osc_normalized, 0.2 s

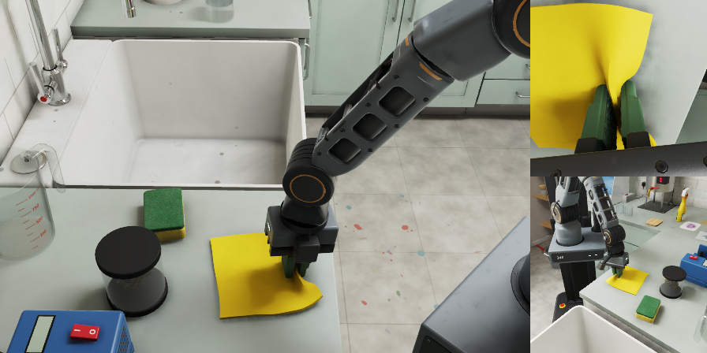R 384 231 15, 6 8 -100, -57 -82 -10, 9. Camera 6 667 709, 53 -52 -67, -70 -72 1

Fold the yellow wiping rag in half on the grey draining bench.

[0.000, -0.001, 0.000, 0.002, -0.003, 0.001, 0.90]
